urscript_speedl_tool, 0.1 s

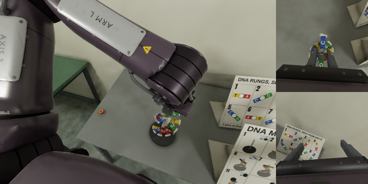R 797 164 37, 8 20 98, 90 -43 1, 110. L 133 364 255, 24 89 38, 84 0 -54, 27. Base. Head 26 47. Camera 620, 0 73 68, 100 0 0

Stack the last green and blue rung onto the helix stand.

speedl(in_tool([0.000, 0.000, 0.000, 0.00, 0.00, 0.00]), a=5) # right
rq_move(0) # right
speedl(in_tool([-0.006, 0.003, 0.018, 0.00, 0.00, 0.00]), a=5) # left
rq_move(255) # left
set_base([0.000, 0.000, 0.00])
set_head([0.00, 0.00])
